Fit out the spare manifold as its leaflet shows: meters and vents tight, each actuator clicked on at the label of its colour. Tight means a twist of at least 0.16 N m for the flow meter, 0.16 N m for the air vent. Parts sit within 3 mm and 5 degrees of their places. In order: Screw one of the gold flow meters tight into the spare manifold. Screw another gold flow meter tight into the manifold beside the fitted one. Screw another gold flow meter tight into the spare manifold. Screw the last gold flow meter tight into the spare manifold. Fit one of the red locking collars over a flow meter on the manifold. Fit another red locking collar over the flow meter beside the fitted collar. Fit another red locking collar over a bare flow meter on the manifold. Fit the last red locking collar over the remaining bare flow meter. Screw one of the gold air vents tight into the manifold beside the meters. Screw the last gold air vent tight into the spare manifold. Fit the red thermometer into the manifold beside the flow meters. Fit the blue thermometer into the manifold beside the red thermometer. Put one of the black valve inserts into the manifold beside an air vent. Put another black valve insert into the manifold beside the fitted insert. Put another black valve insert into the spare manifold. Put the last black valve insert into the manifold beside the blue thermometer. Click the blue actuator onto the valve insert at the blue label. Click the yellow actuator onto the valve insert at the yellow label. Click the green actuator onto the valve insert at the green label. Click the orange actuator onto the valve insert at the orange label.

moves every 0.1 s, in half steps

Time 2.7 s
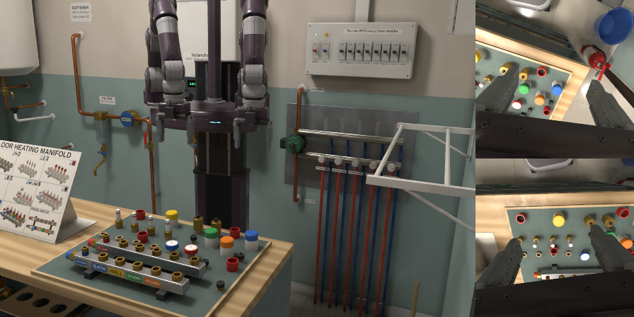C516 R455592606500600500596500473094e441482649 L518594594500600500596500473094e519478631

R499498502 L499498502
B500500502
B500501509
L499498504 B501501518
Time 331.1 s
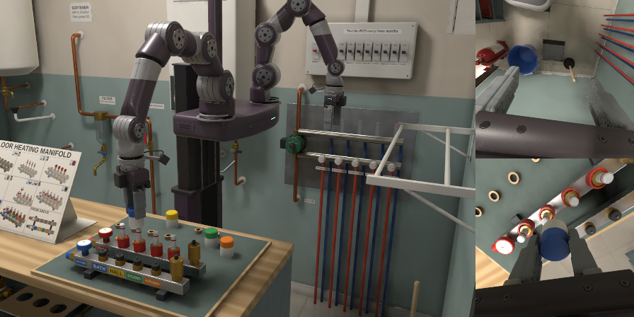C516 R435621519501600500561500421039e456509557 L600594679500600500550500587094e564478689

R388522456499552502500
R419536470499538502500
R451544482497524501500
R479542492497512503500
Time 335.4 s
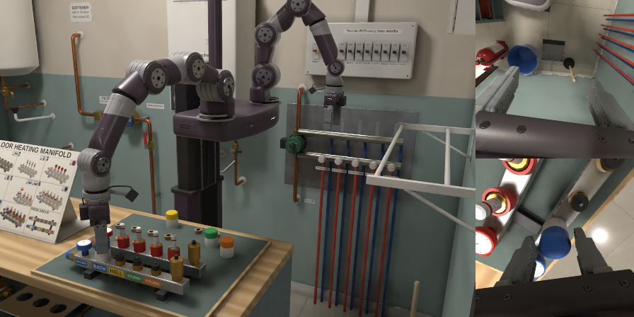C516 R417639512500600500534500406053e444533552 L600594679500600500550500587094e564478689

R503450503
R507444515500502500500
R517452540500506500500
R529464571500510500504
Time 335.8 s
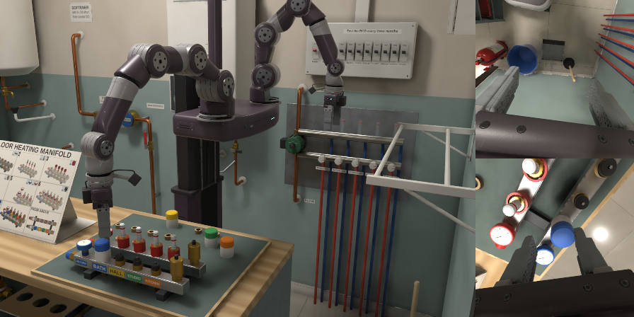C516 R419630517500600500532500405054e446522554 L600594678500600500550500587094e564478689

R540476598500514500500
R547488614501516498500
R551496621501518498500
R554506625503518499500
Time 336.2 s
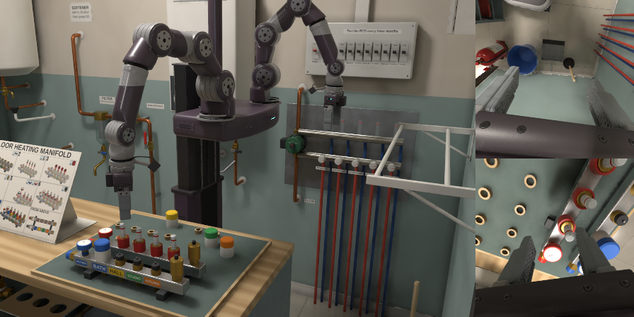C516 R429627540500600499520499402057e448509564 L600594679500600500550500587094e564478689

R555514627503518499500
R558518626503518499500
R560520627503518499500
R558524626502518501500
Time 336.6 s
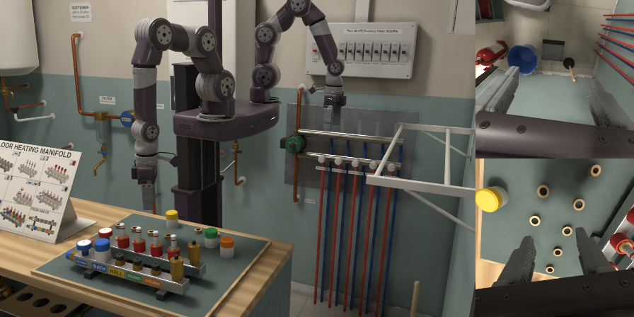C516 R440632566500600500507500400057e447505572 L600594679500600500550500587094e564478689

R555530623500518500500
R550536612501516498500
R545540598503512499500
R531540571502510501500e474550531 Le502500501
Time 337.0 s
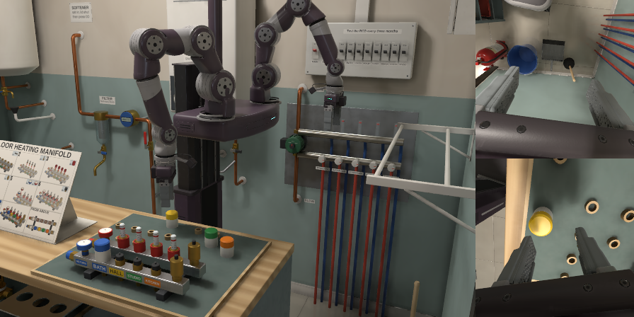C516 R450639588500600500497500400057e441512580 L600594679500600500550500587094e564478689

R518536543
R509526521
R504516508
R501510503
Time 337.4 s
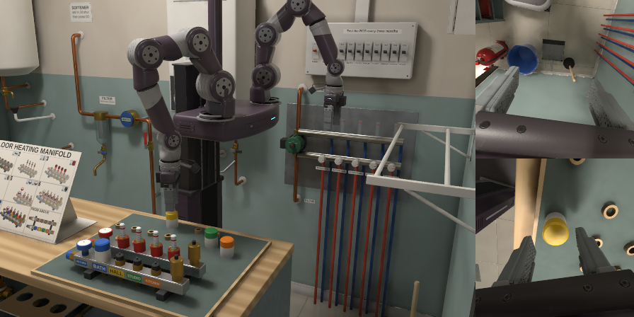C516 R451644591500600500495500400057e438519583 L600594679500600500550500587094e564478689

hold
hold
R499498502
hold
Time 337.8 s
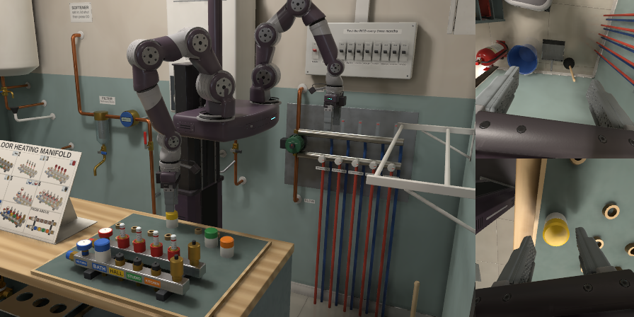C516 R451645592500600500495500400057e437520583 L600594679500600500550500587094e564478689

R500498500500502500500
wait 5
R500500500
hold
hold
hold
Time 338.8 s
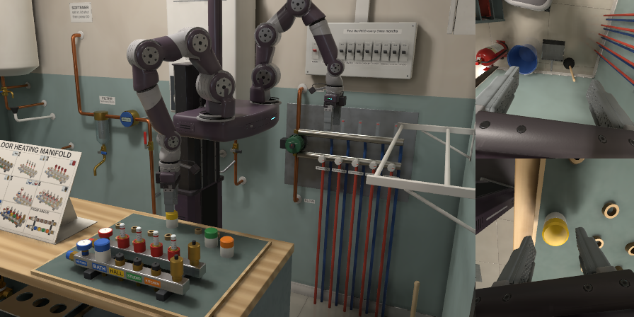C516 R451645591500600500495500400057e437520583 L600594679500600500550500587094e564478689

R502510501
R502524501
R502534501
R500534500
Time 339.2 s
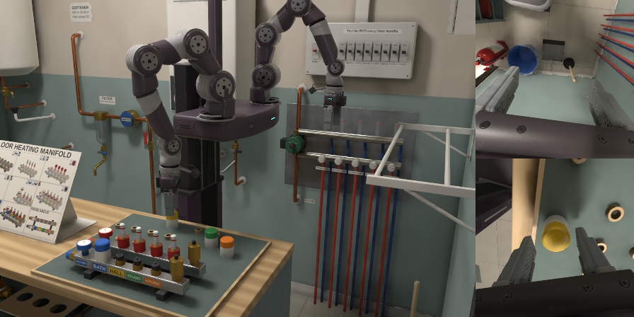C516 R451649592500600500495500400057e436525582 L600594679500600500550500587094e564478689

R500528500
R502518501500500500460
R502508501500500500460
R502502501500500500460
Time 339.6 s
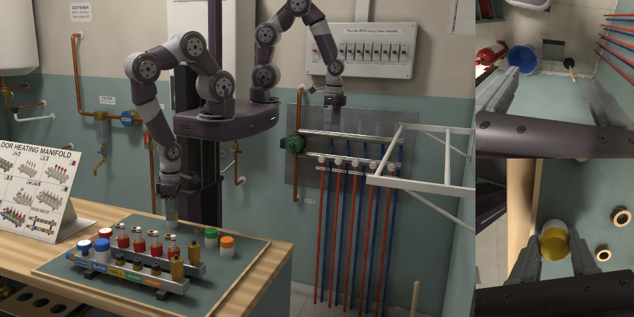C516 R451653591500600500495500400039e436529581 L600594679500600500550500587094e564478689

R502500501500500500490
R500500500500500500490
R500492500500500500490
R498480495
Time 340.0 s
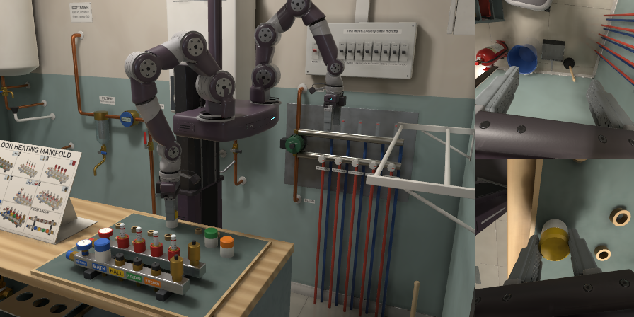C516 R451653591500600500494500400038e436529581 L600594679500600500550500587094e564478689

R496460482500498500500
R492444463500494500500
R487434438500492500500
R482432416498492499500
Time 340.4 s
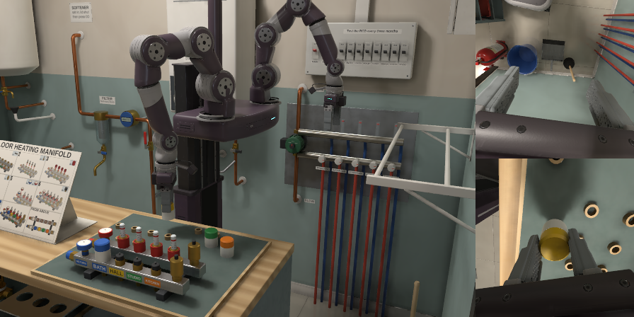C516 R449641582499600500498500400038e442517577 L600594679500600500550500587094e564478689

R476434399498490499500
R470438393498488499500
R465444387501488498500e528456466 Le498500499
R466448385500488500500
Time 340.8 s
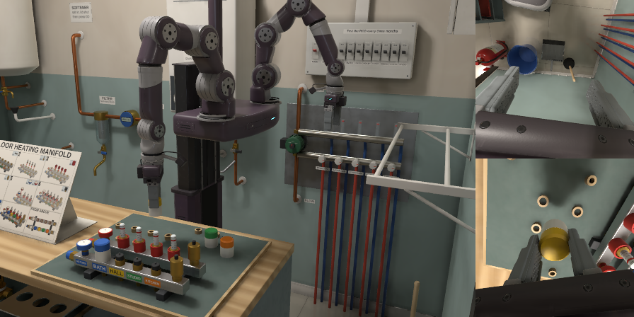C516 R443629559500600501506501400038e451504571 L600594679500600500550500587094e564478689

R469454384500488500500
R470458380498488499500
R473464379498488499500
R473472377498488499500
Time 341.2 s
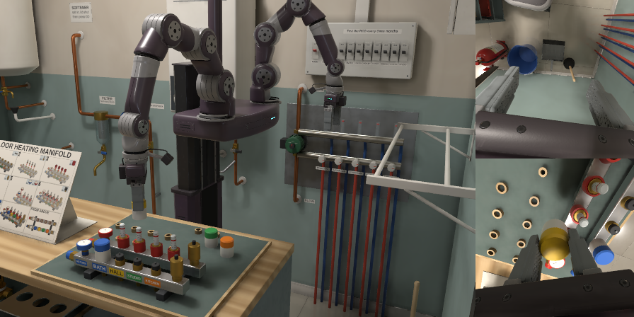C516 R436621534500600501515501401038e454502563 L600594679500600500550500587094e564478689

R473486379497486501500
R471498383497488501500
R475512401497490501500
R479526424498492499500
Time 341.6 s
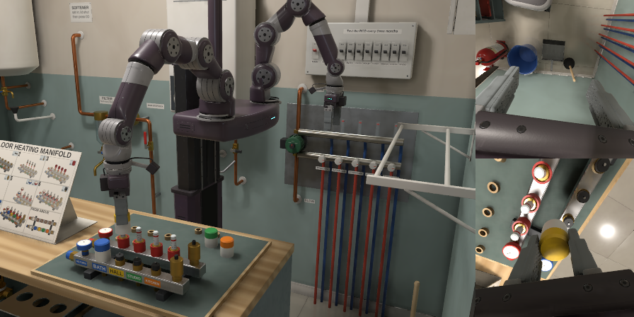C516 R431622511500600501523501403038e454512554 L600594678500600500550500587094e564478689

R487540455497494501500
R493548478
R498544495
R500534500498500499500
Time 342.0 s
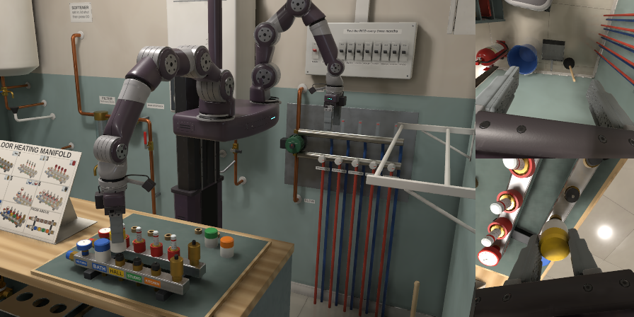C516 R430631506500600501525501403038e453523549 L600594679500600500550500587094e564478689

R499520502
R501512503
R501504503
hold
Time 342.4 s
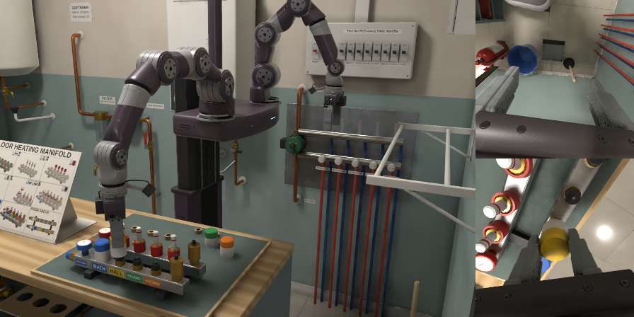C516 R430634506500600500525500403038e452526549 L600594679500600500550500587094e564478689

hold
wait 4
R500496504
hold
hold
